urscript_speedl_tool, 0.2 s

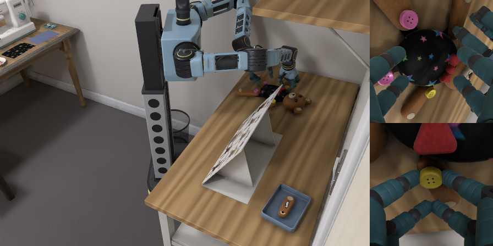R 489 990 1429, 21 95 22, -72 0 70, 17, tips 19 -17 130, 19 16 130, -19 6 127, -19 -6 126. L 359 936 1430, 58 81 -9, 80 -58 -14, 53, tips 19 35 131, 19 -35 131, -19 -34 131, -19 34 131. Base. Camera 1032, -3 65 76, 100 5 0

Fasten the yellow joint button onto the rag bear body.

speedl(in_tool([0.003, -0.002, 0.007, 0.00, 0.00, 0.00]), a=5) # right
rq_move(250) # right
set_thumb([0.000, 0.000, 0.000]) # right
set_index([0.000, 0.000, 0.000]) # right
set_middle([0.000, 0.000, 0.000]) # right
set_ring([0.000, 0.000, 0.000]) # right
speedl(in_tool([0.000, 0.000, 0.000, 0.00, 0.00, 0.00]), a=5) # left
rq_move(133) # left
set_thumb([0.000, 0.000, 0.000]) # left
set_index([0.000, 0.000, 0.000]) # left
set_middle([0.000, 0.000, 0.000]) # left
set_ring([0.000, 0.000, 0.000]) # left
set_base([0.000, 0.000, 0.00])
